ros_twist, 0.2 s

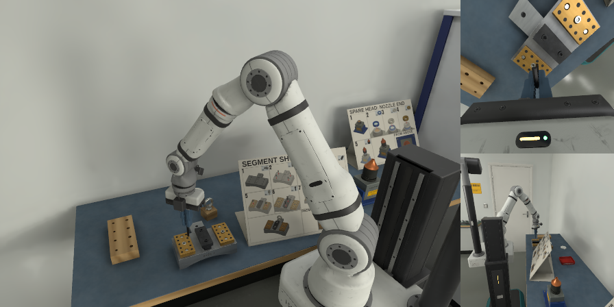R 301 -405 143, 0 -1 -100, -66 75 -1, 5. Base. Camera 543 343 806, -41 -78 -47, -88 47 0

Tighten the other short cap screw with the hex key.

twist: {linear: {x: -0.161, y: 0.017, z: -0.004}, angular: {x: 0.00, y: 0.00, z: 0.00}}
gripper: {position: 0.000}
cmd_vel: {linear: {x: 0.000, y: 0.000}, angular: {z: 0.00}}
